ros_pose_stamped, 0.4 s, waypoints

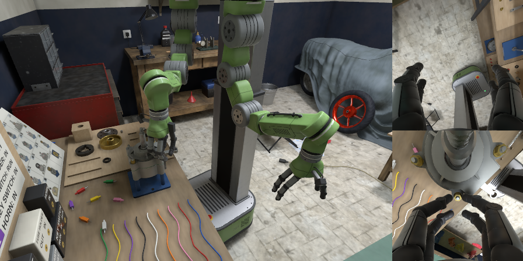R 443 239 162, 0 0 -100, -85 -52 0, 16, tips 18 -16 147, 18 16 147, -18 16 146, -18 -16 146. L 114 573 70, 0 0 -100, 85 -53 0, 126, tips 18 74 147, 18 -74 147, -18 -74 147, -18 74 147. Base. Camera 693 832 645, -47 -71 -52, -83 55 -1
right_pose: {position: {x: 0.4432, y: 0.2390, z: 0.1619}, orientation: {x: 0.871, y: -0.490, z: -0.002, w: 0.000}}
right_gripper: {position: 0.0164}
right_thumb: {thumb_x: 0.0182, thumb_y: -0.0162, thumb_z: 0.1468}
right_index: {index_x: 0.0184, index_y: 0.0162, index_z: 0.1467}
right_middle: {middle_x: -0.0184, middle_y: 0.0159, middle_z: 0.1464}
right_ring: {ring_x: -0.0184, ring_y: -0.0157, ring_z: 0.1465}
left_pose: {position: {x: 0.1141, y: 0.5728, z: 0.0701}, orientation: {x: -0.873, y: -0.487, z: -0.002, w: 0.001}}
left_gripper: {position: 0.1261}
left_thumb: {thumb_x: 0.0184, thumb_y: 0.0740, thumb_z: 0.1466}
left_index: {index_x: 0.0184, index_y: -0.0741, index_z: 0.1465}
left_middle: {middle_x: -0.0184, middle_y: -0.0741, middle_z: 0.1465}
left_ring: {ring_x: -0.0184, ring_y: 0.0741, ring_z: 0.1465}
base: {forward: 0.0000, left: 0.0000, turn_left: 0.000}

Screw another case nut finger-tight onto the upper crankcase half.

right_pose: {position: {x: 0.4348, y: 0.2267, z: 0.1614}, orientation: {x: 0.997, y: -0.077, z: -0.002, w: 0.002}}
right_gripper: {position: 0.0170}
right_thumb: {thumb_x: 0.0182, thumb_y: -0.0162, thumb_z: 0.1469}
right_index: {index_x: 0.0184, index_y: 0.0163, index_z: 0.1468}
right_middle: {middle_x: -0.0184, middle_y: 0.0162, middle_z: 0.1465}
right_ring: {ring_x: -0.0184, ring_y: -0.0152, ring_z: 0.1464}
left_pose: {position: {x: 0.1142, y: 0.5730, z: 0.0699}, orientation: {x: -0.873, y: -0.487, z: -0.001, w: 0.000}}
base: {forward: 0.0000, left: -0.0001, turn_left: 0.000}
